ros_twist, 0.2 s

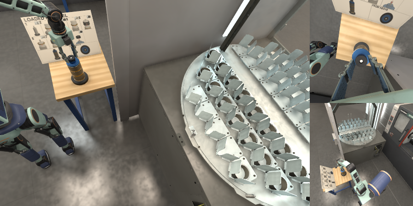R 136 -488 225, 0 1 -100, 37 -93 0, 50. Base. Camera -672 -470 1032, 34 -34 -88, -50 -85 14

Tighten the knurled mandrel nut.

twist: {linear: {x: -0.003, y: 0.000, z: 0.002}, angular: {x: 0.00, y: -0.05, z: 1.98}}
gripper: {position: 0.050}
cmd_vel: {linear: {x: 0.000, y: 0.000}, angular: {z: 0.00}}
